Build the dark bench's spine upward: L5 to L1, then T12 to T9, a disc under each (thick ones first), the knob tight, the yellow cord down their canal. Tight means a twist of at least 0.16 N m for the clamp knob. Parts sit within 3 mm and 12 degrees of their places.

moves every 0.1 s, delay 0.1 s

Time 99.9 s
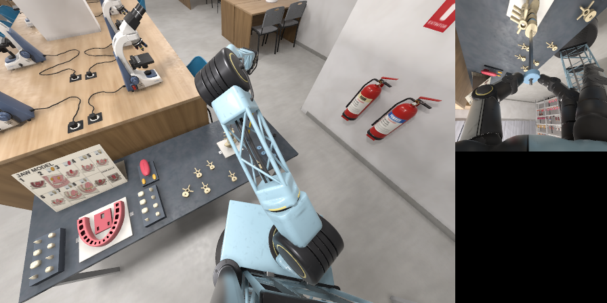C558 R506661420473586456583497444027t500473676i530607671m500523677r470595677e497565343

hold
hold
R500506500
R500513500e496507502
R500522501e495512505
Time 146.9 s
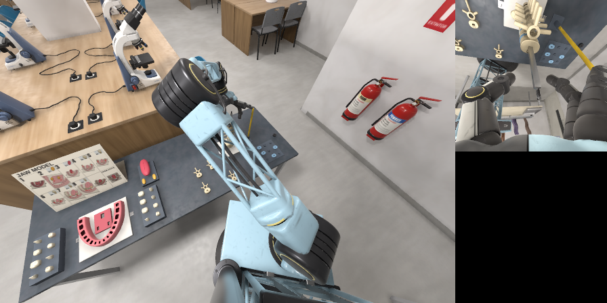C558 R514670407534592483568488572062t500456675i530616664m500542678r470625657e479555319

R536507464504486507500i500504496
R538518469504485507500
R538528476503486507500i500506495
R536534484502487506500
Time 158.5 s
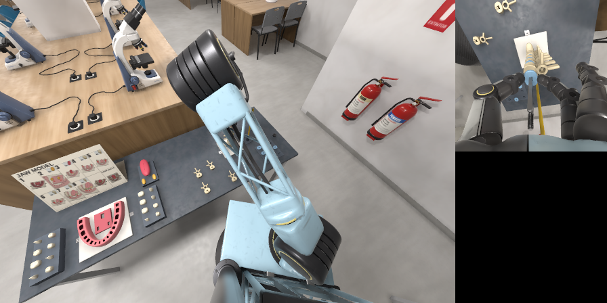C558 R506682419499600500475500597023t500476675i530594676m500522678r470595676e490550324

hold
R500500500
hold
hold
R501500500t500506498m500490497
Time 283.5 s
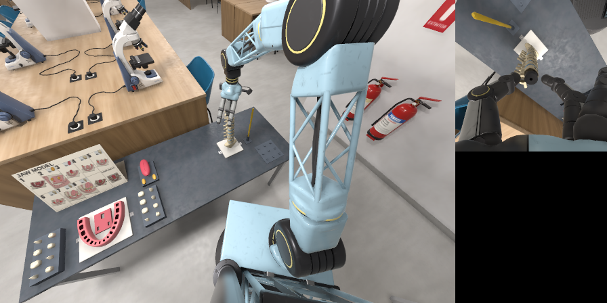C558 R505656419500600501484501401041t500467676i530625657m500531678r470625657e544528326

R500500500500464501500
R500500500500474501500
R500500500500487500500
R500500500
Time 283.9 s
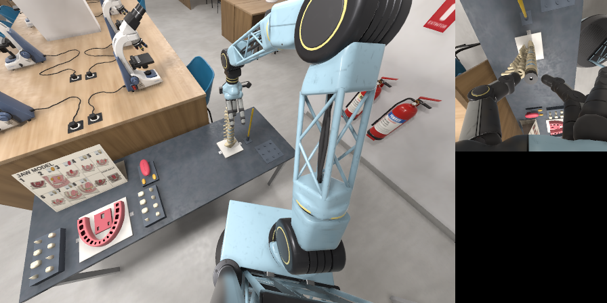C558 R505656419500600501533501405041t500467676i530625657m500531678r470625657e548529328

hold
hold
Rt500502500m500498500
Rt500506500m500495500e504501501
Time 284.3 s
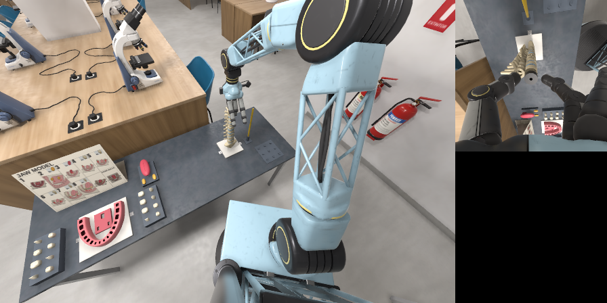C558 R505656419500600501532501405041t500467676i530625657m500531678r470625657e548529327

Rt500509500m500491500
R501500500500502500500t500511500m500489500
R500500500500512500500t500503500i500499501m500495499r500499501
R500500499500524500500t500512496i500495504m500482493r500495504
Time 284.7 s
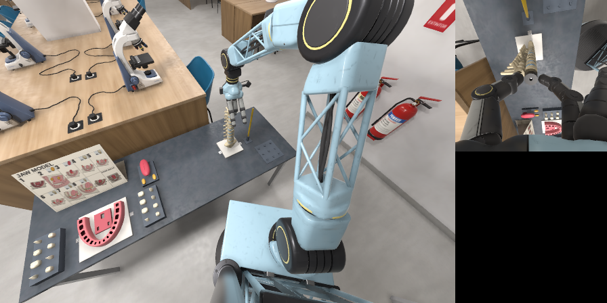C558 R505656419500600501525501403024t500475676i530625657m500523678r470625657e549529328

R500500499500535500500t500521491i500493506m500467484r500493506
R500500500500542500500t500528487i500493506m500459478r500493506
R500499500500545500500i500492506m500461479r500492506
R500499500500545500500t500529487i500492506m500460479r500492506
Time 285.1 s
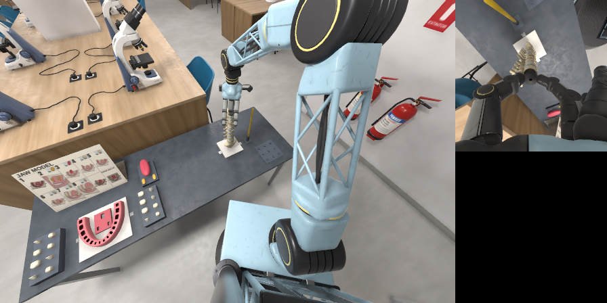C558 R506656419500600501475501403020t500476675i530618663m500520677r470618663e543528326

R500499500500545500500t500528487i500492506r500492506
R500499500500545500500i500492505r500492505e482499494
R500500500500545500500i500492505r500492505
R500500500500545499500
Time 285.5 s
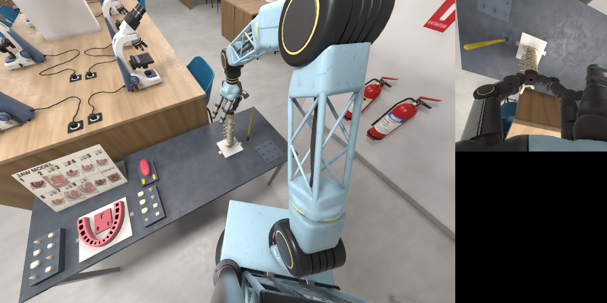C558 R505656419500600500419500442020t500477675i530608670m500520677r470608670e536528324

R501499500500545499500i500493504r500494504
R501499500500545499500
R500499500500546500500
R500499500500546500500i500497501m500459478r500500499
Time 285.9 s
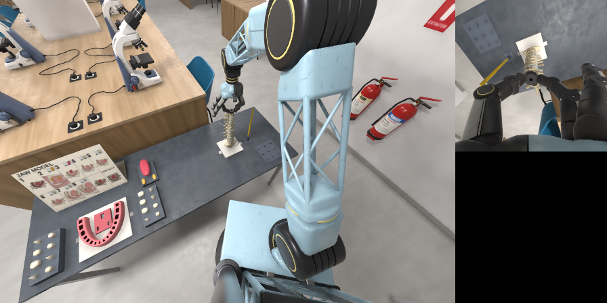C558 R506656419501600500401501515020t500477675i530600674m500520677r470601674e531529323

R501499500500545499500e483501495
R501499500500545499500i500497501r500501499
R501499500500545500500i500496501r500496502
R501499500500545500500
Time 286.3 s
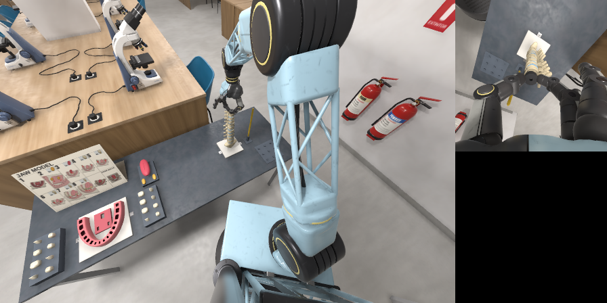C558 R506656419500600499434501575020t500477675i530596675m500520677r470601674e524529321

R501500499500545499500
R501500499500545499500e482503495
R501500499500545500500r500498501
R501500499500545500500
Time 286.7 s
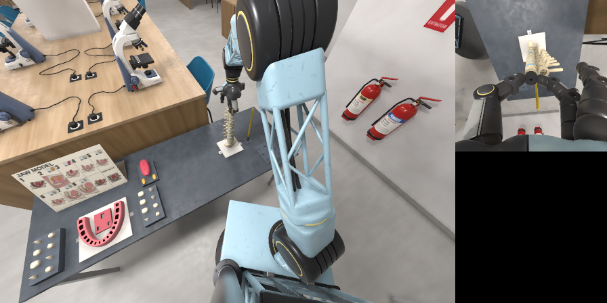C558 R506656419500600499496501600020t500477675i530594676m500520677r470597676e517530319

R501500499500545500500
R500500499500545500500
R500500499499545500500e480506496
R500500499499546500500
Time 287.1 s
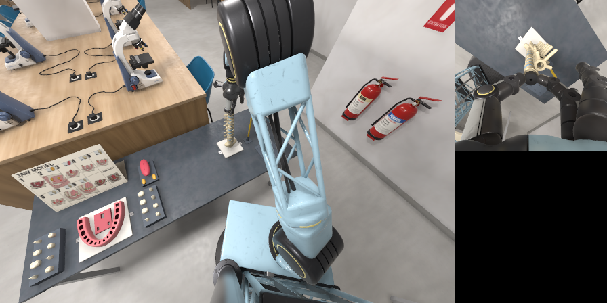C558 R505656419499600500553501585020t500477675i530594676m500520677r470596676e510532317

R500500499500547500500
R500500499500547500500
R500500499500547500500
R500500500500547500500e479510496
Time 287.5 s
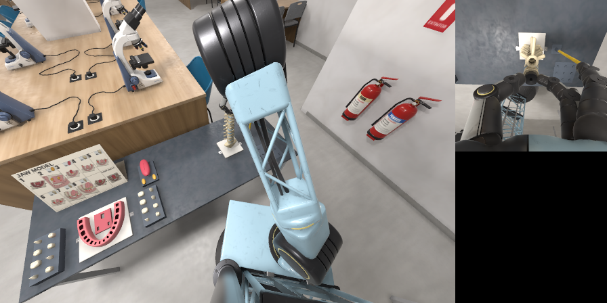C558 R505656419499600500596501529020t500477675i530594676m500520677r470596676e502535315

R500500499500548500500
R500500499500547500500
R500500500500546500500
R500500500500545500500
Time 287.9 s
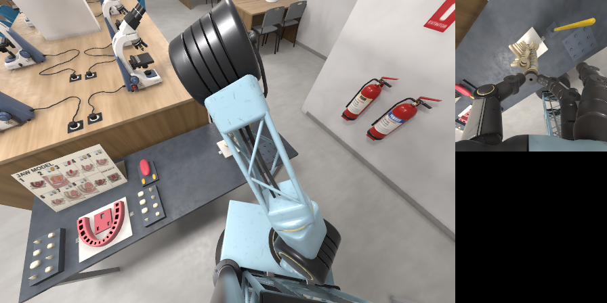C558 R505656419499600501591501459020t500477675i530594676m500520677r470596676e493539313

R500500499500545500500e478514497
R500500499500545500500
R500500499500545500500
R500500500500545500500
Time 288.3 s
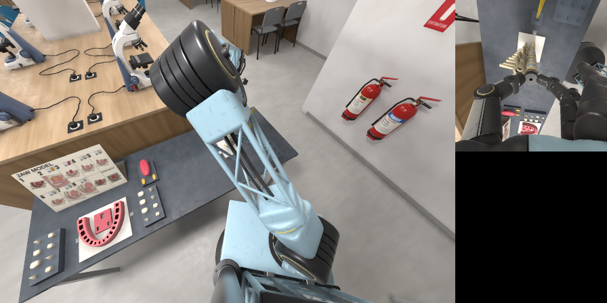C558 R506656419500600501544501410020t500477675i530594676m500520677r470596676e484545312

R500500500500542500500
R500500500500535500500e483514499
R500500500500523500500
R500500500500510500500
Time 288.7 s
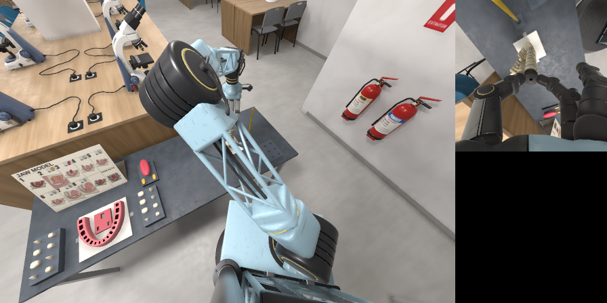C558 R506656419500600501486501401020t500477675i530594676m500520677r470596676e478551312

hold
hold
Rt500521491m500468485
R500499500t500507498m500489497
Rt500499500m500500501
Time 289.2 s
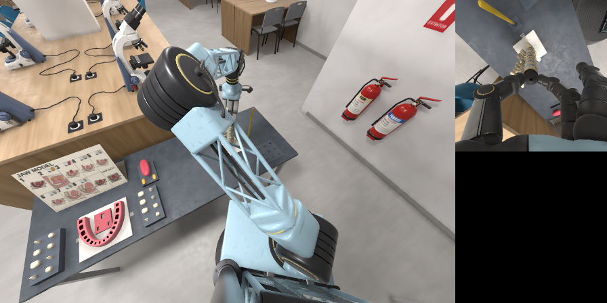C558 R505656419500600501484501401020t500477675i530594676m500521677r470596676e478551312

R500500499500498500500m500501500
R500501499500487500500
R501501499500475500500t500500499m500500499
R501500499501464500500t500498500i500502499m500503500r500502499
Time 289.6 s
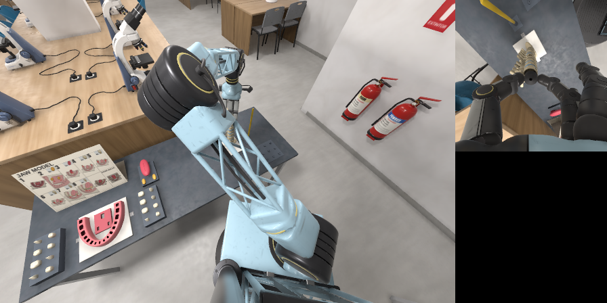C558 R505656419500600500497500400025t500474675i530594676m500522677r470596676e480549312

R501500499500457500500t500493500i500511495m500508500r500511494e517486501
R500499500500455500500t500492500i500520489m500508500r500517490
R500500501500455501500t500492500r500516490
R501499500500455501500t500497501i500515490m500502501r500516489
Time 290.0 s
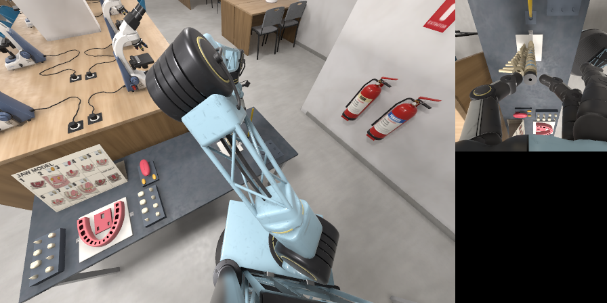C558 R505657419499600500564501423040t500467675i530611667m500530677r470610668e489543313

R501499500500455500500t500500501i500511492r500513490
R500499500500454500500i500510493r500509492e518489502
R500499500500454500500t500501500i500506495r500505496
R500499500500455500500
